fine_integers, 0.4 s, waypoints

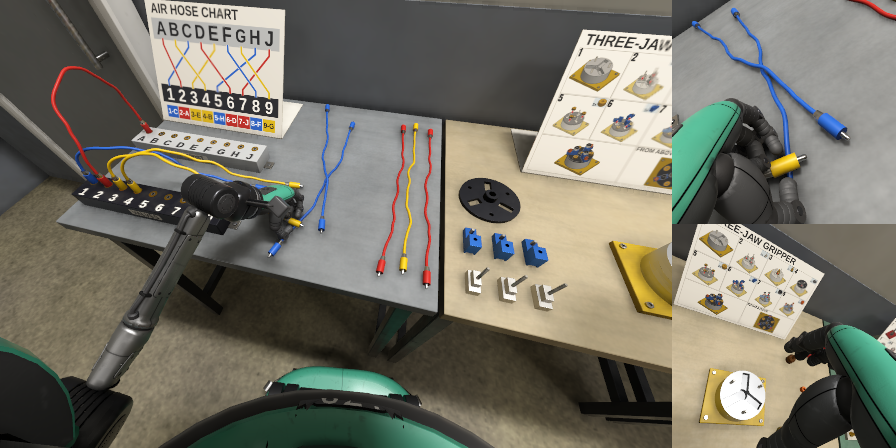R 296 -500 422, 1 0 -100, 86 -51 1, 96, tips 15 -12 123, 21 106 124, 4 106 125, -13 107 122, -28 104 102. L 446 131 3, -6 -21 -97, -96 27 0, 13, tips 17 -27 106, 17 -67 108, 6 -43 74, -10 -41 66, -22 -40 59. Base. Head 5 48. Camera 127 7 473, 57 6 -82, 8 -100 -1
29649,-50035,42236,27238,15581,104,9600,1496,-1205,12306,2110,10566,12424,396,10633,12532,-1254,10669,12162,-2814,10436,10223,44570,13062,335,17799,-23596,1996,1343,1721,-2672,10599,1724,-6693,10769,648,-4337,7436,-1022,-4052,6638,-2184,-3955,5918,0,0,0,835,8416

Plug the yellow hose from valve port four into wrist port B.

29645,-50092,42238,27130,15741,9,9600,1496,-1201,12307,2113,10564,12425,396,10632,12533,-1253,10667,12163,-2813,10435,10223,44582,13064,308,17801,-23602,2005,972,1721,-3072,10599,1724,-6193,10769,648,-4364,7394,-1025,-4057,6654,-2161,-3955,5918,5,-23,0,835,8403
